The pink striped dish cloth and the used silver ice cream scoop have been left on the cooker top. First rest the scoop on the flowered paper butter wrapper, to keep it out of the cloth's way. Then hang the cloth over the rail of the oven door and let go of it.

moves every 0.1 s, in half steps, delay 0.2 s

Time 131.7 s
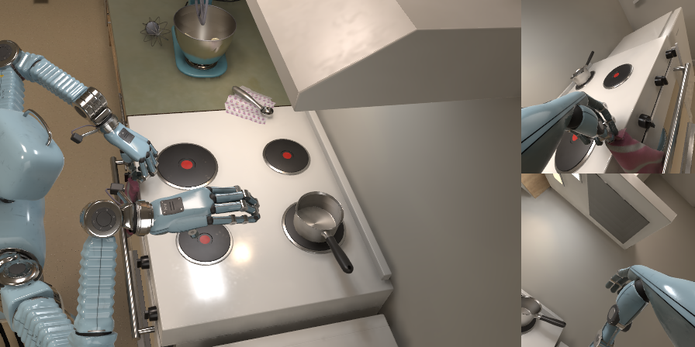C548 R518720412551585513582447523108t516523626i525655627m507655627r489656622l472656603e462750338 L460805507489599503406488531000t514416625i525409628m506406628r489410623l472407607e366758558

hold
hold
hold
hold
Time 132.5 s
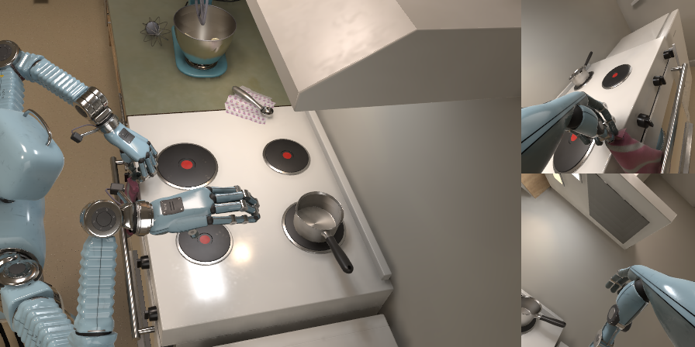C548 R518720412551585513582447523108t516523626i525655627m507655627r489656622l472656603e462750338 L460805507488599503406488533000t514416625i525409628m506406628r489410623l472407607e366758558

hold
hold
hold
hold
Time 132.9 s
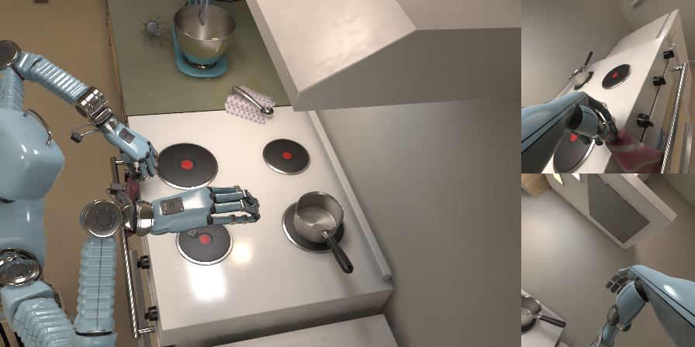C548 R518720412551585513582447523108t516523626i525655627m507655627r489656622l472656603e462750338 L460805507488599503406488533000t514416625i525409628m506406628r489410623l472407607e366758558

hold
hold
hold
hold
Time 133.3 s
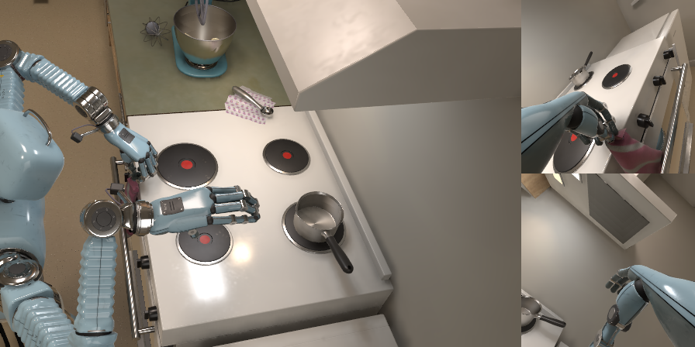C548 R518720412551585513582447523108t516523626i525655627m507655627r489656622l472656603e462750338 L460805507488599503406488533000t514416625i525409628m506406628r489410623l472407607e366758558

hold
hold
hold
hold
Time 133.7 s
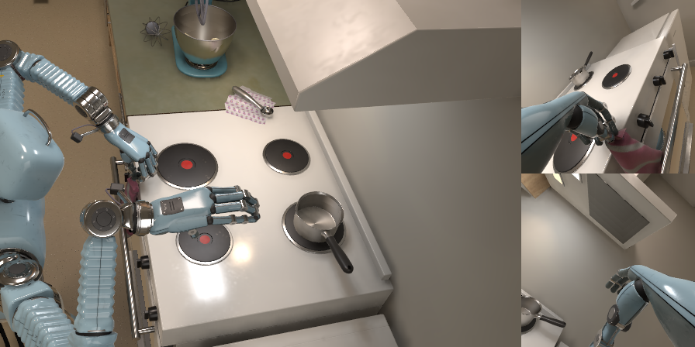C548 R518720412551585513582447523108t516523626i525655627m507655627r489656622l472656603e462750338 L460805507488599503406488533000t514416625i525409628m506406628r489410623l472407607e366758558

hold
hold
L496502499501506498500
L491502498501510498500
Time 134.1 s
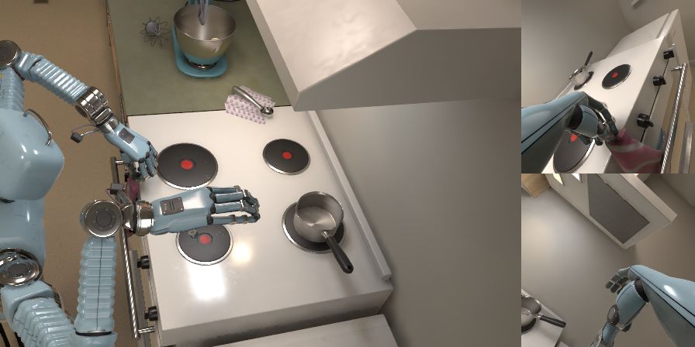C548 R518720412551585513582447523108t516523626i525655627m507655627r489656622l472656603e462750338 L460805507488599503406488533000t514416625i525409628m506406628r489410623l472407607e366758558

L487504497500514500500
L487504497498516499500
L486504498498518499500
L486504498498518499500
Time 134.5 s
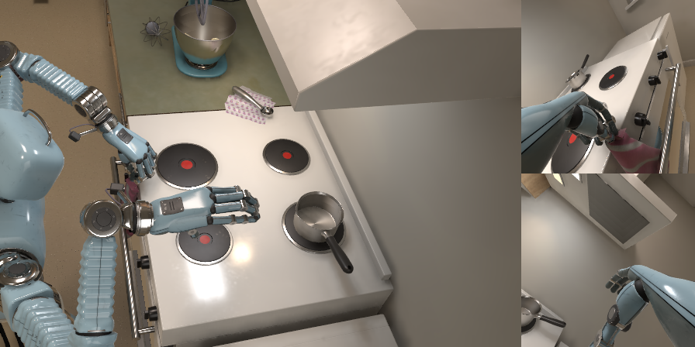C548 R518720412551585513582447523108t516523626i525655627m507655627r489656622l472656603e462750338 L458806507489599505409488539000t514416625i525409628m506406628r489410623l472407607e365760558

L487504497500516500500
L487504497500516500500
L486504498498516499500
L487504500498516499500
